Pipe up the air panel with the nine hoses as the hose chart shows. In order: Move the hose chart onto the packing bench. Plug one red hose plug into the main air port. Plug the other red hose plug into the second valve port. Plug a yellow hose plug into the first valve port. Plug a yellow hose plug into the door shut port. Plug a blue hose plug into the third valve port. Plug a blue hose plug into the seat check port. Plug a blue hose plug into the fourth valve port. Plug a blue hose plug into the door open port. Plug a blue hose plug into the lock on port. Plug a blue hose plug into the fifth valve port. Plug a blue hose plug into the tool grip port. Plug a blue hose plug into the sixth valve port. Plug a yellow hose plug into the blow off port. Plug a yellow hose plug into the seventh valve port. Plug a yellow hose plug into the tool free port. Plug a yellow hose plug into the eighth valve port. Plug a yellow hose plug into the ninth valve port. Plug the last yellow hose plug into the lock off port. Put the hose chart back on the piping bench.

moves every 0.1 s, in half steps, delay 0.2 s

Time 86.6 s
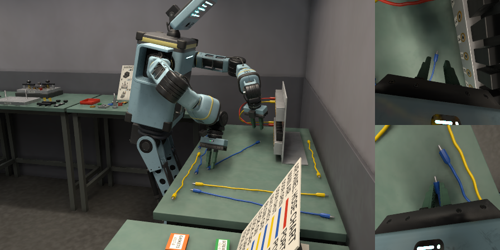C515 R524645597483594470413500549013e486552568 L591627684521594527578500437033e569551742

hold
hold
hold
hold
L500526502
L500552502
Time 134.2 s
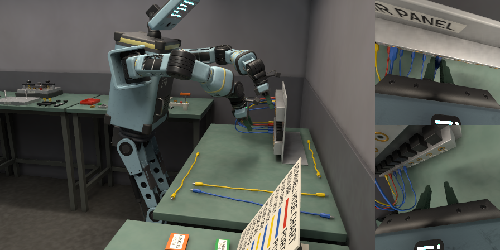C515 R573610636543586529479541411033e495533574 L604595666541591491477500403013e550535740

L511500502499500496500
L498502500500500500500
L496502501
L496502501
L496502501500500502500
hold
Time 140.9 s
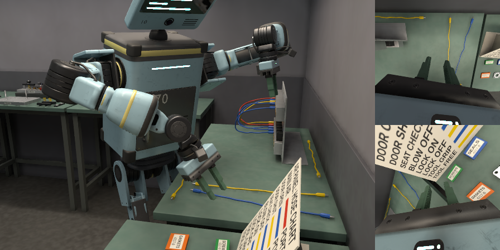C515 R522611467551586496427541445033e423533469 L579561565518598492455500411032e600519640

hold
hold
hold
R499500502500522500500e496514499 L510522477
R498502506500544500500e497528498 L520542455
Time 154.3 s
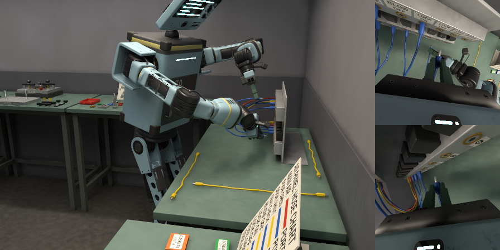C515 R589626653550562561485575436014e497570582 L583582660528590465478471407013e594525750

hold
hold
R502498499
L501500502
hold
hold
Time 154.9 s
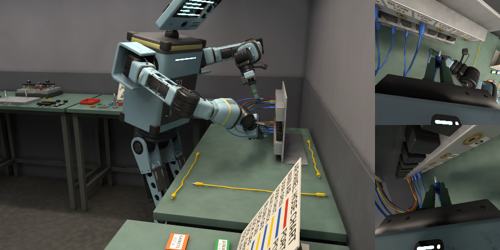C515 R589626653550562561485575436014e497571583 L583582660528590465478471407013e594525750

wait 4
R512504525
R523508549
R527512561
R528512556
R526508543
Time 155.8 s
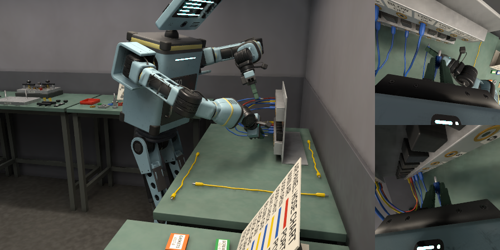C515 R592627658550562561485575436014e501571587 L583582660528590465478471407013e594525751

R525504527
R524502510
R523502499
R524500493
R524500493
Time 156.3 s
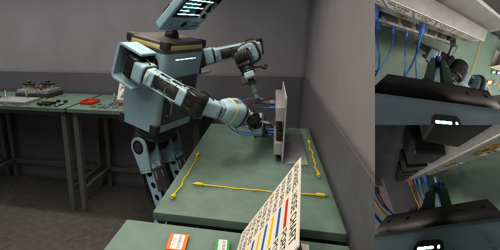C515 R599629668550562561485575436014e507574597 L583582660528590465478471407013e594525751

R517500496
hold
hold
hold
R520494487500506493500
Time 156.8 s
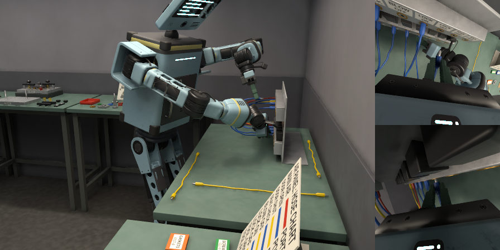C515 R603629668549562561485575436014e509575601 L583582660528590465478471407013e594525751

R531490482499510491500
R529488483
R529490483 L502500499
R529488483500506493500
R530488480
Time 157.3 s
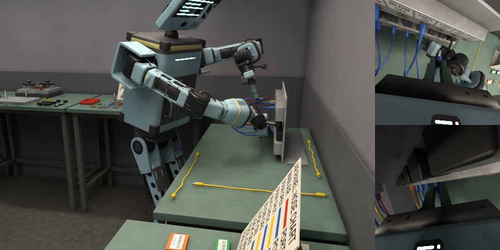C515 R605629667551562560485575436014e509575602 L582582661528589465478471407013e594525751

hold
R528488481
hold
hold
hold
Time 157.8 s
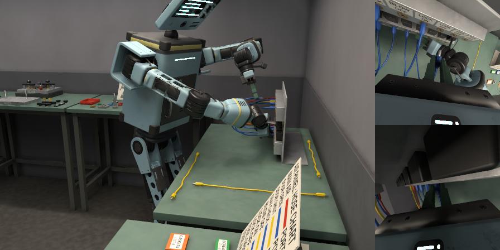C515 R605629667549562561485575436014e510576603 L582581661528589465478471407013e594525751

hold
R513494491499504496500
R499500498499502498500
R496502501500500500500
hold
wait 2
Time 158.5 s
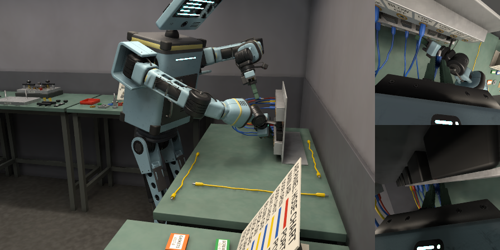C515 R605629667549562561485575436014e509575602 L583582660528590465478471407013e594525751

hold
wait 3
R496502501500500500519
hold
hold
hold
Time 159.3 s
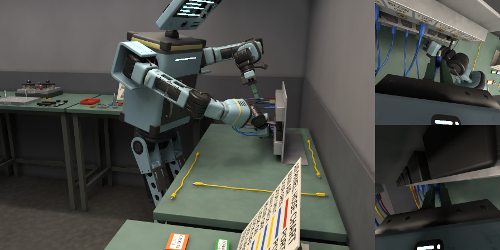C515 R605629667550562561485575436014e509576602 L583582660528590465478471407013e594525751

R500498500
hold
hold
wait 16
R477480484
R454460464
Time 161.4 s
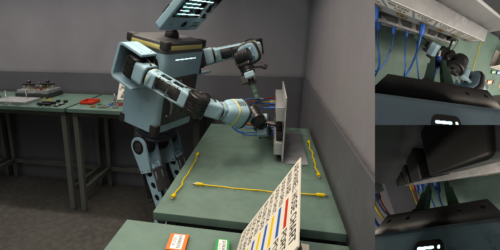C515 R604629668550562561485575436033e509575602 L583582660528590465478471407013e594525751

R440450436e458454408
R435450418498498501500
R435452404494498502500
R436456401488500503500
R436456398480500506500
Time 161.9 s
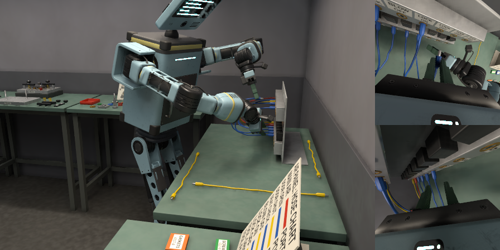C515 R591619653550563560485574435033e501567584 L583582660528590465478471407013e594525751

R438456397474498508500e443428440 L499502496502500499500
R437460395463498510500e448416451 L500514471512500497500
R436460394457500512500e450414461 L501528444524500496500
R440460396463500510500e446432466 L504538427536500493500
R446464409476500507500e442454471 L513542429541500489500
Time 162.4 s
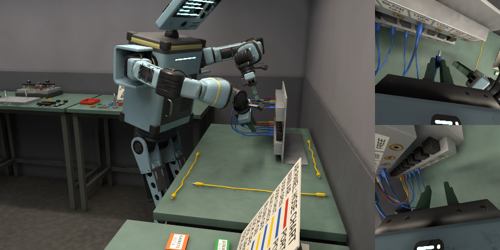C515 R574607626546578542481555419033e484549566 L583584656529591471478477405013e594525746

R466480446 L524542453529500493500
R489490481 L534532479
L528522498
R502500503498500501500
hold
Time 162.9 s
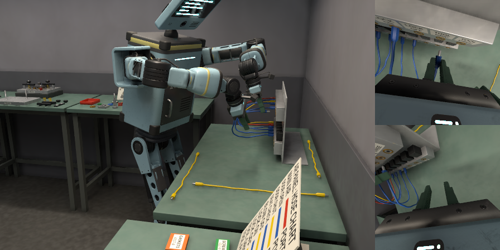C515 R565601610542585531479542412033e473539560 L588594644534594493478501403013e591526719

hold
hold
hold
L516502499
L533502495
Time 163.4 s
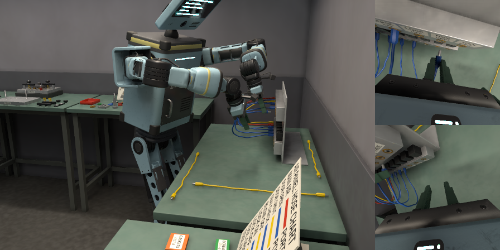C515 R565601610542586530479541411033e474539560 L589594644534594492477500403013e592526720

L536502493
L529500493
L517500496
hold
hold
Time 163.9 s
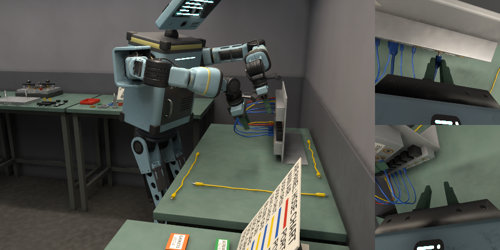C515 R565601610542586530479541411033e474539560 L595595643533594493477500403013e592527720

hold
L519498497498500494500
L532496498498498489500
R502500499 L535496495
L535496495
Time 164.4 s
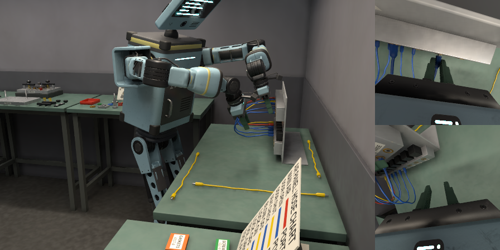C515 R565601610542586530479541411033e474539560 L597595642534594492477500403013e592528720

L532496498
L537496497
hold
L535496498
hold
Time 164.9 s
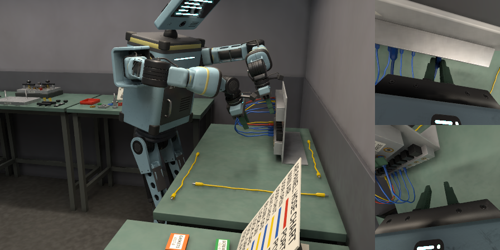C515 R564601610543585530479541411033e473539560 L598594642534594492477500403013e592528720

hold
hold
L515498497499500496500
L499500498500500500500
L494502499
hold
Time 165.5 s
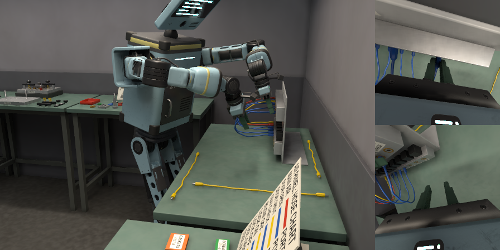C515 R565601610542585530479541411033e474539560 L598594642534594492477500403013e592528720

hold
hold
L496502501499502503519
hold
L497500499
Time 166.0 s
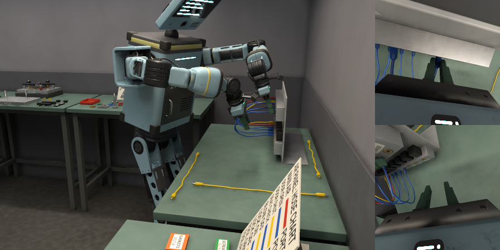C515 R565601610542586530479541411033e474539560 L598594642535594492477500403013e592528720

L499498498
hold
hold
R474508472 L483472504500498500500
R446516445500504500500 L461448507500492500500
R427520424500524500500 L436460505499470503500
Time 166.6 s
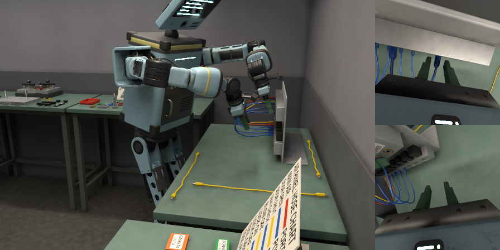C515 R565601610542586530479541411033e474539560 L597595642533594492477500403032e592528720

R423524417500548500500 L417496502500446507503e483488453
R425526413498566501500 L405528499501438509500
R425524413495572503500 L397548494500440507500
R419526408493570507500e423502496 L392558493497444507500
R410526402491564511500e428500500 L389558493497446507500
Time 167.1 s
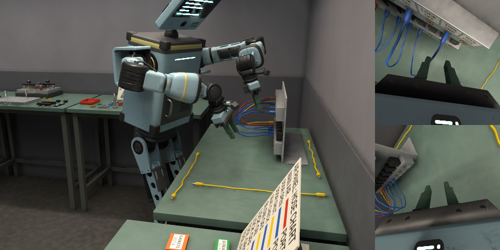C515 R547607590549586515452541422033e451541554 L579590643530595503510500400035e589524712

R405526398490558514500e427504503 L386556492497444507500
R404530400491552516500e434506506 L388556491494444506500
R403528402492548517500e441502509 L388554491494444506500
R401526403492548517500 L387552489494444506500
R401526403495546518500 L387552489493446504500
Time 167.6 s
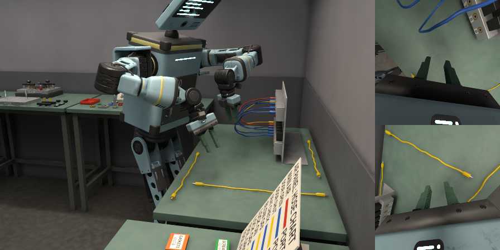C515 R523614564539590481414529459033e430542555 L550606641520597514558500419035e581535695

R399528404498546518500 L387552489493448504500e452540450
R402530407499548520500 L392554490493444504500
R407534415498550523500 L404556490492444503500
R437550446500538522500 L438562494494460502500
R469558475501522516500 L474562498496478501500
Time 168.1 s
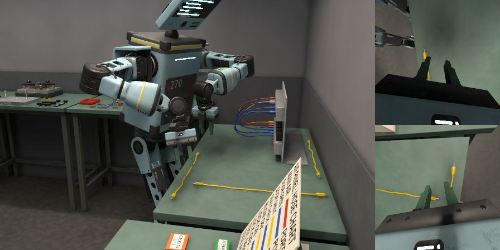C515 R496622538511593466401512500033e417543558 L519620639507598516591500458035e569547681

R491540494501510509500 L494542499
R500514500 L500514500498498501500
hold
R500500500
R503504501500500500500 L501504502
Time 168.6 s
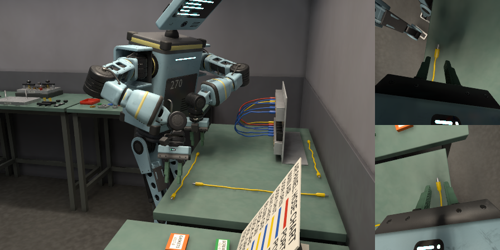C515 R487632531493594467402500520033e422546557 L511632638504599515597500477035e564555678

R505526504500504500500 L500526507500496500500
R506548508500508500500 L501548512500492500500
R504558509e533514495 L502558511500494500500
R503554505500502500500 L502554506
R501540502 L499540503
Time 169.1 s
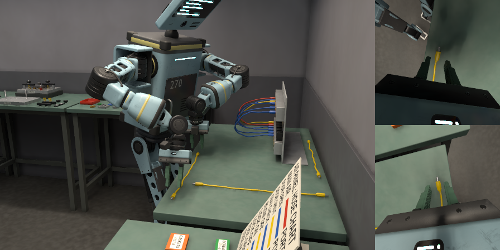C515 R488637532492594467403500523033e425547556 L511637639503599515598500480035e564558679

R498524501 L498526501
R500510500
L500506500
hold
R500508500502500499468 L500506500500498500466
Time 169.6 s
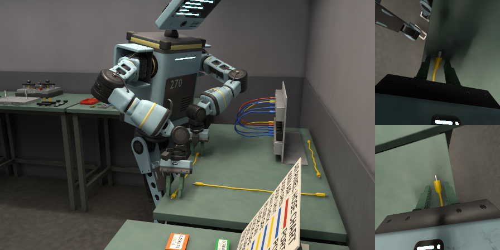C515 R488646532492594466403500524033e429550556 L511646640503599515598500481034e562563679

hold
hold
R502508496500500500500
hold
hold
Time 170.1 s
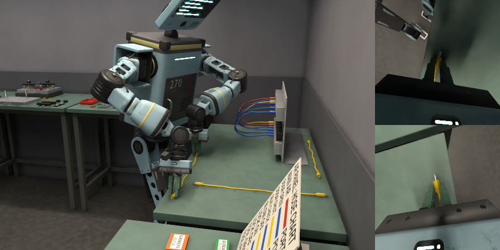C515 R488646533492594467403500524013e429550556 L510646640502599514598501482013e562563679

hold
hold
R503476505500494500500 L505476489502508499500
R508450512500482500500 L506448484502518499500
R516448516499460498500 L504444488500542500500
R521470524501438497500 L510464501500564500500
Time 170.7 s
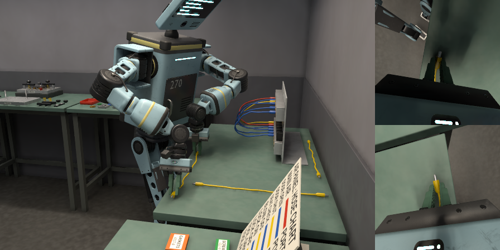C515 R488642533493594466402500521013e428549556 L511643639503599515598501478013e563563679

R542486544502430489500 L530472516500570500500
R564490563504434481500 L553468529500566500500
R580488584506446477500e503496498 L571458541502556499500
R590484598510456476500e526498492 L579452550502544499500
R592482602512466478500e542502491 L581448552503534501500
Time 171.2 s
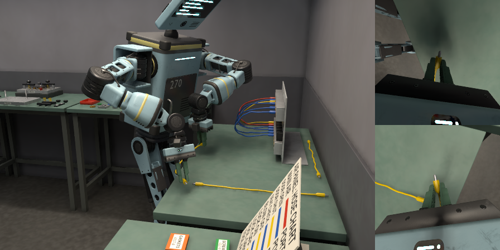C515 R499636545520593471406510466013e421547557 L519632642511599510571500429013e568552680

R590482601513470479500 L582446551503530501500
R590480601514472481500 L582446551500528500500
R589484604515474483500 L581450552500526500500
R589480604515474483500e572508495 L581446552502526499500
R587478605515474483500e574506499 L579446550503526501500
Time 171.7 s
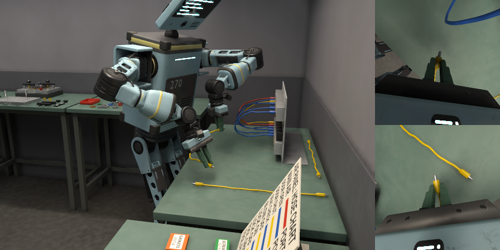C515 R524631572544589491424531443013e432548555 L541618656513599506545499411013e584537699

R585478605517472482500e574510503 L578446549503528501500
R583478606519472482500e575512508 L579446546502528499500
R581480607522472483500e578512513 L576448545502528499500
R581478607522472483500e580508516 L575446544503528501500
R580476608525470483500 L575446544501530502500
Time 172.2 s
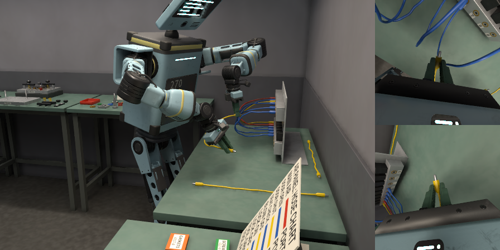C515 R547625600557580517447552433013e452550555 L562603669515599503521500402013e593526726

R575478604526470485500 L572450539500530500500
R557482582524476489500e581476527 L556462530502524499500
R540490555517482493500e562476524 L539478519502518499500
R533494538514486493500e534508518 L531486513502516499500
R532496537514486493500e513552515 L529484512500516500500
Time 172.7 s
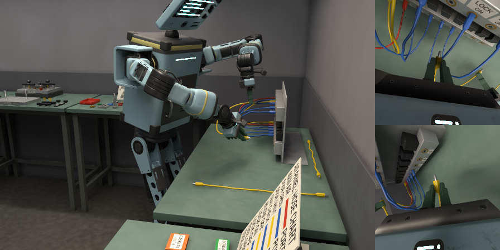C515 R566620626558566548471571436013e475549561 L580591679515599499496500400013e593521750

R531496539514486493500e504580517 L529486512500516500500
R542510541520484494500e507608532 L541502507500516500500
R559526542524484493500e516628557 L554522502500516500500
R562534535522488493500e523612566 L555534496500512500500
R550534524511496495500e525574558 L546534493
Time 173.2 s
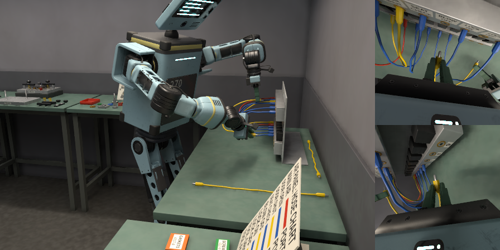C515 R576620637554553565484582446013e480564567 L589589681515599497481500402013e592521757

R531524513e518538538 L527524494
R512510504e508514516 L511510498
R502502499e502502503 L502502499
Re502500499
hold
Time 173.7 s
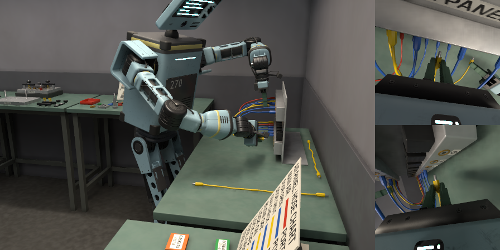C515 R586626642553546571489587452013e485582579 L598595680515599496477500403013e593525757

hold
R502500503 L502498499
R511504524 L515500497
R522510548 L528500495
R527512559 L535500495
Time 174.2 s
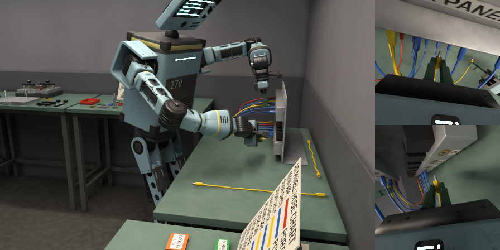C515 R586626642553546571489587452013e485582579 L598595680515599496477500403013e593525757

R528512556 L531500496
R525510541 L517500496
R525506527500500500500
R526502509
R524502500
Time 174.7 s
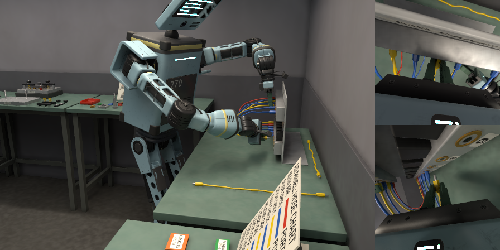C515 R593629656553547571489587452013e494584588 L604595679515599496477500403013e593526756

R524502493
R524502493
R517500496
hold
hold
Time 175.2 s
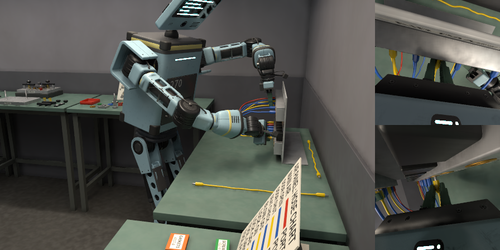C515 R599629656552546572489587452013e498584594 L604595679515599496477500403013e593526756

R520496487499508496500 L519498497499500496500
R532492479498512494500 L533496495497500492500
R529492478 L534496494496498491500
R530492477 L534498494
R533492478 L533496495e498490497
